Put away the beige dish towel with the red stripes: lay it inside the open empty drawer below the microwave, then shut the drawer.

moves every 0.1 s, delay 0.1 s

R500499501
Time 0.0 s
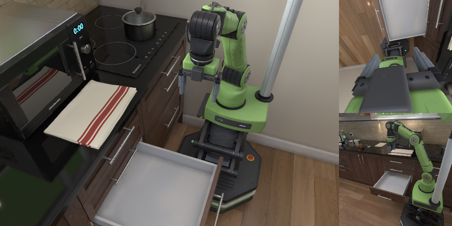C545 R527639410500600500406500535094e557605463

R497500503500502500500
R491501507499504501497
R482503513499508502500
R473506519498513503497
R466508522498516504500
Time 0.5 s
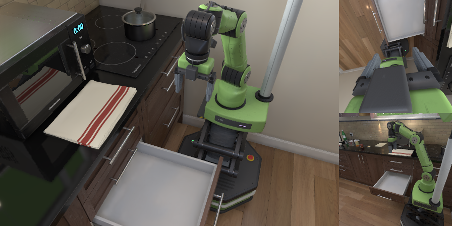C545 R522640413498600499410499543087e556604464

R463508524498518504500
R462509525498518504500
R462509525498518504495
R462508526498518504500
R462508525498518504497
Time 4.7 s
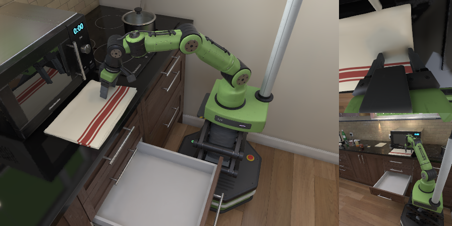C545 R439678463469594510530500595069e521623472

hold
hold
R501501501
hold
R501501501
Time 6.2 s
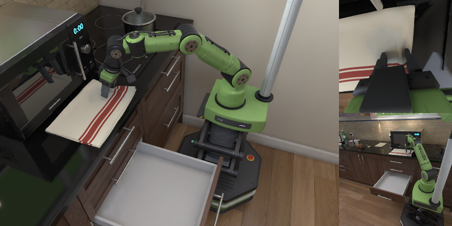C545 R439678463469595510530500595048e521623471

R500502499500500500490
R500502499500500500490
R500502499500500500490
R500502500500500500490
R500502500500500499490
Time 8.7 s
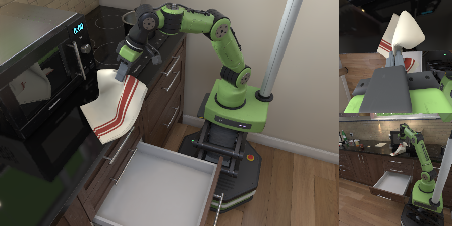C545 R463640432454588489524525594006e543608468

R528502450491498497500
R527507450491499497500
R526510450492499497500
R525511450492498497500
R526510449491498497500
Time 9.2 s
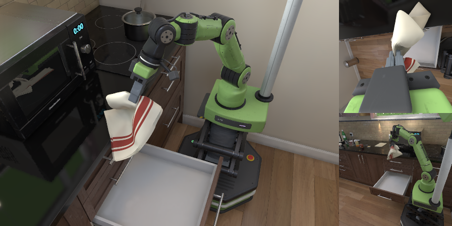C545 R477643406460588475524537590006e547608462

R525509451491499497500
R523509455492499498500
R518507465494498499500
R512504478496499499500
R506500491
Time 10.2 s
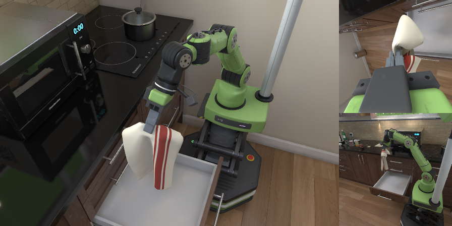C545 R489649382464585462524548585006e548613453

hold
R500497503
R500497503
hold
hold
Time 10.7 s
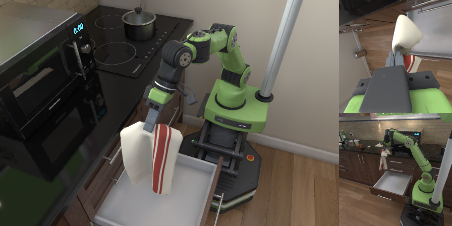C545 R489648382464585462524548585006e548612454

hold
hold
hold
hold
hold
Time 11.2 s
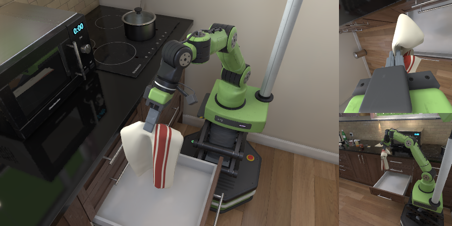C545 R489648382464585462524548585006e548612454

hold
hold
hold
hold
hold
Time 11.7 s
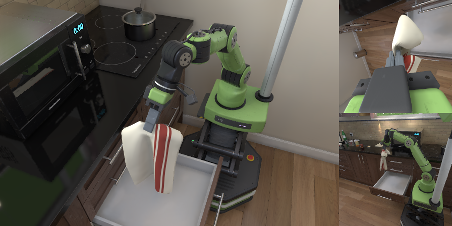C545 R489648382464585462524548585006e548612454

hold
hold
hold
hold
hold
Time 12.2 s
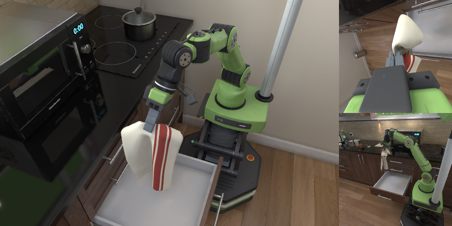C545 R489648382464585462524548585006e548612454

hold
hold
hold
hold
hold
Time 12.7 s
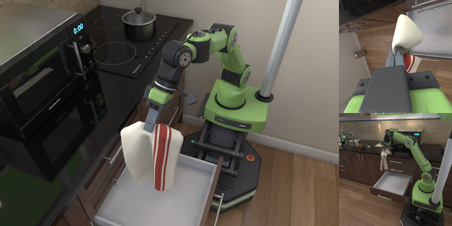C545 R489648382464585462524548585006e548612454

hold
hold
hold
hold
hold
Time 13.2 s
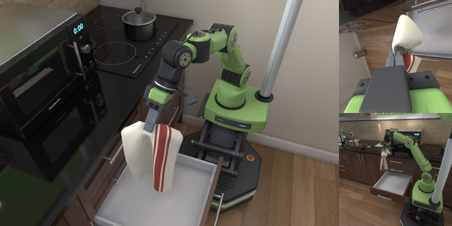C545 R489648382464585462524548585006e548612454

hold
hold
hold
hold
hold
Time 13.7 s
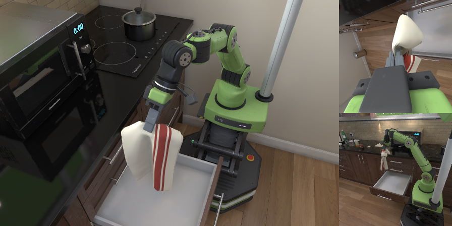C545 R489648382464585462524548585006e548612454

hold
hold
hold
hold
hold
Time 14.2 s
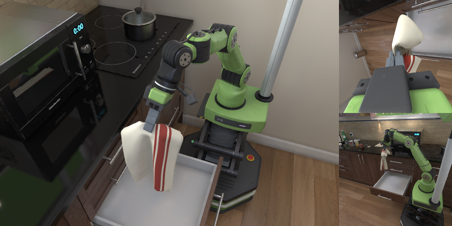C545 R489648382464585462524548585006e548612454

hold
hold
hold
R500507500
R500517499500500499500
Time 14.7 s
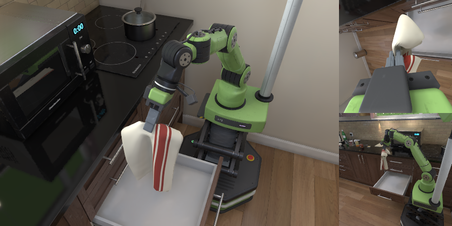C545 R489648382464585462524548585006e548612454

R500533497501500497500
R500545495502500496500
R500554493503499496500
R500555493503499496500
R501555493502500496500
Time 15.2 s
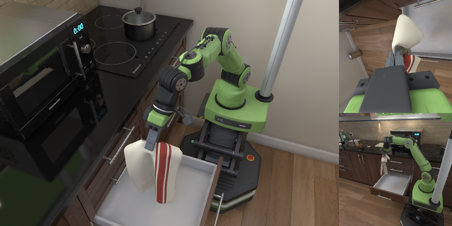C545 R488670379469589465526543587006e544615453

R501555494502500496500
R500556493503500496500
R500556493503500496500
R501556493502500496500
R501555494502500496500
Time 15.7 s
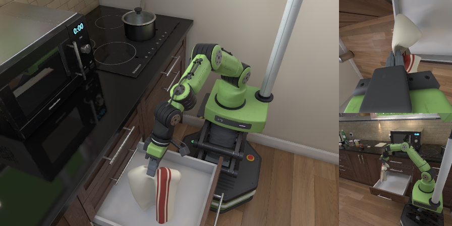C545 R488700375476592470529536589006e536625446

R502555498503500496500
R504555503503500496500
R505552510503500497500
R507548516503500498500
R509545522503500499500
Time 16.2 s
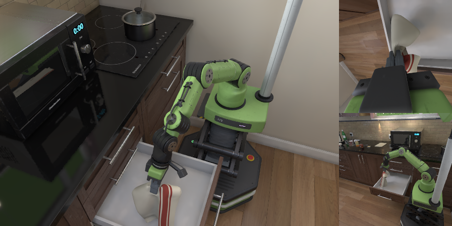C545 R490729376482595475531529590006e530640440

R510543526503500499500
R510541528503500498500
R511541528504500498500
R511541529504501499500
R511542529503501499500
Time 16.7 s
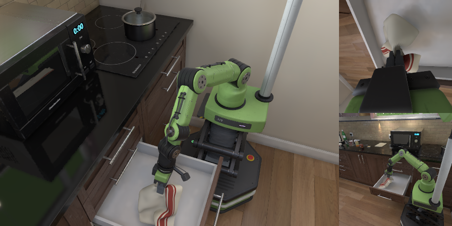C545 R495751389484597481532523592006e525646440

R511539531503500499500
R512537532504500498500
R513532533505500498500
R513528533505501498500
R512524534505501498500
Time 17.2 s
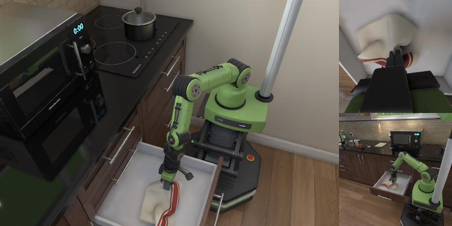C545 R501771405487598488533515593006e520655441

R513522535505501498500
R514521535505500498500
R513520534505500498500
R510516529505500498500
R508511521
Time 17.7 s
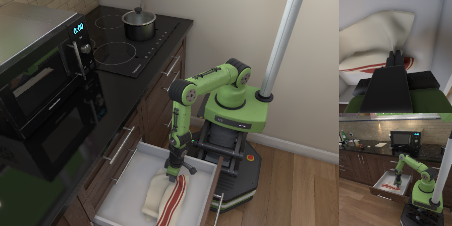C545 R507783423490599497534506594006e517662442

R505505511
R502501504501500500500
hold
hold
hold
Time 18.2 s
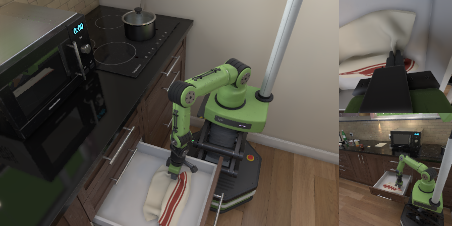C545 R509785427491600500534504594006e516664442

hold
R501500500
R501500499
hold
R500499500
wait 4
R500499501500500500540
R500499501500500500540
R500499500500500500540
R500499500500500500540
R501499500500500500540
R501499501500500500540
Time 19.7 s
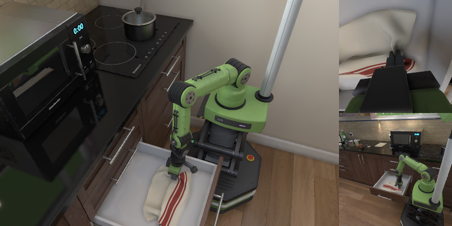C545 R509785426491600500534504594006e516664442

R500499501499500500540
R500499501499500500528
hold
R500499500
R500496500
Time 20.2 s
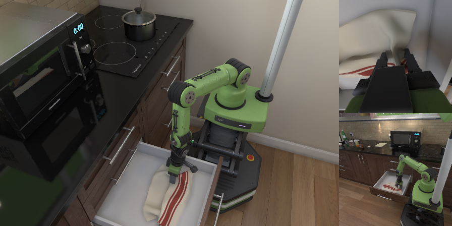C545 R509785426491600499534504594050e516664442

R502488500
R504476499
R506460498
R509449497
R513445494
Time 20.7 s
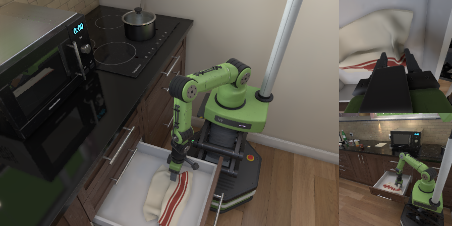C545 R510776426491600499534504594050e518655443

R519449488501500501492e522457503
R528458479501500502500
R537470473500500503483
R543484467499500504500
R545493465499500505479
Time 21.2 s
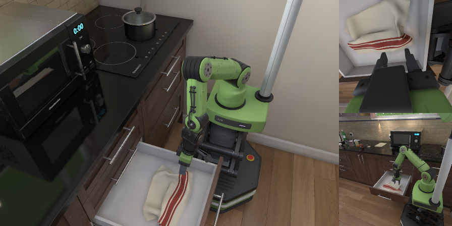C545 R522753418488599499534505594045e530635442

R545498464500500505500
R545498464500500505492
R545498465499500505500
R545499465499500505492
R545499465499500505500
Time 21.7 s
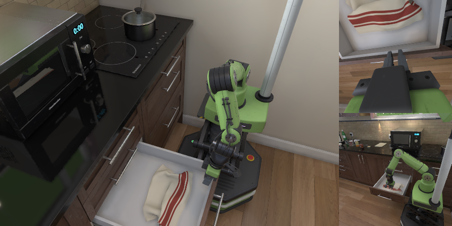C545 R545752399479598498533509594016e551637428

R544504466499499504493
R539516469499499504500
R530531475499500504500
R516545485
R504553495
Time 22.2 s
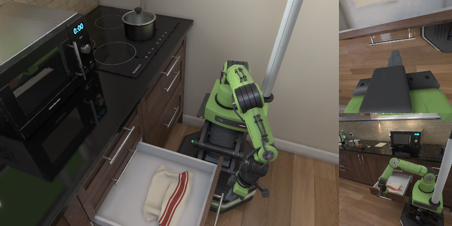C545 R566758383472596497532512594000e572650417

R496555500
R495550502
R496537502
R497522502
R498509501
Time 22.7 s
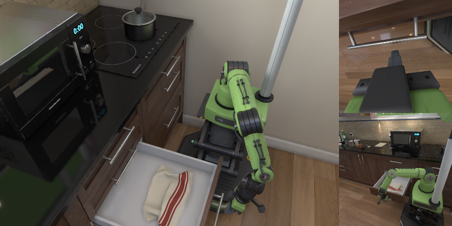C545 R567784381471596497532513594000e575673412

hold
hold
hold
hold
R494499503
R488499505
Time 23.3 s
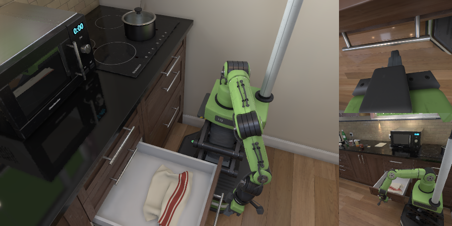C545 R566786382471596496532513594000e575675412

R481498508500499501500
R476498510501499501500
R471499512501500502500
R462499515502500504500
R454499518502500504500
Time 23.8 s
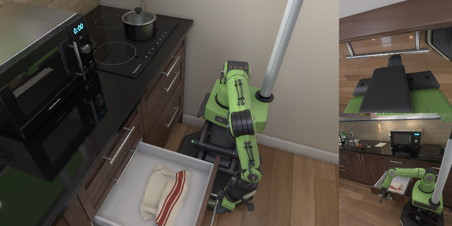C545 R556786386469595497531513594000e569674413

R448498520502500504500
R444498521502501505500
R443498521502501505500
R444498521502500505500
R443497522502500505500
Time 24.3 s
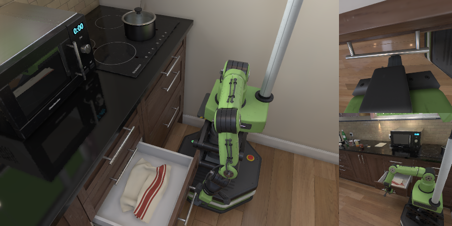C545 R530787395463593500531512594000e556673415

R443497522502500505500
R443497522502500505500
R443496522502500505500
R443496522502501505500
R443496522502501506500
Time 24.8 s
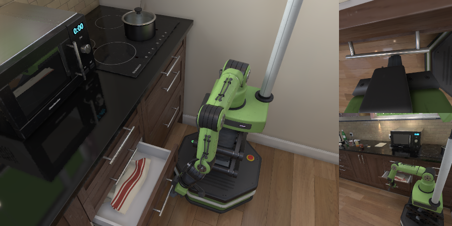C545 R503787405456590503529511595000e542674421

R445496521502500506500
R451496519501500505500
R457496516501500504500
R464496514501500504500
R468496512501500504500
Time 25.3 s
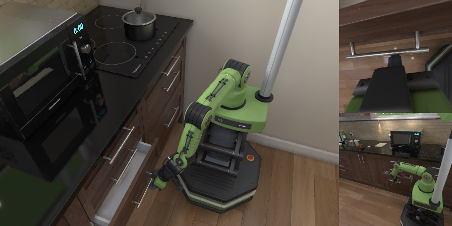C545 R479787414450587506529510595000e531677427

R471496511501500504500
R471496511501500504500
R476496509501500503500
R482496507501501502500
R490496504
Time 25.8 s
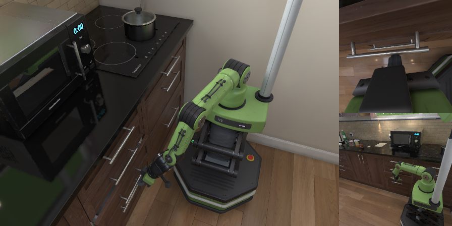C545 R466786419446584507529510595000e526681431

hold
R498497501500500501500
R500497500
hold
R500498500
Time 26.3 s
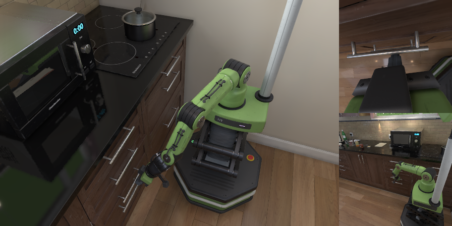C545 R464786420446584508529510595000e526682432

R498498501
R496498502
R494498503
R494498503
R495499502
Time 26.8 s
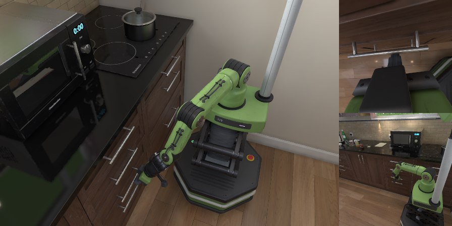C545 R463786421446584508529510595000e525682432

R495499502
R495499503
R495499503
R493499504
R500499501500500500500
